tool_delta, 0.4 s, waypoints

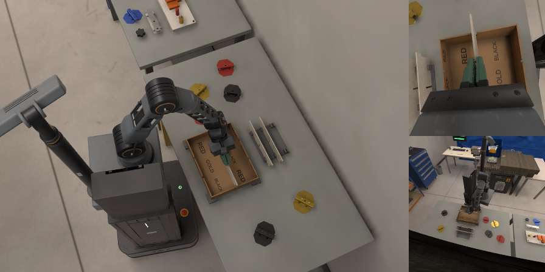R 116 1501 527, 29 68 -68, -92 0 -40, 3. Base. Camera 1613, 2 92 39, 100 -2 0

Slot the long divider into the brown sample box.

R491500508499499499497 B500500500
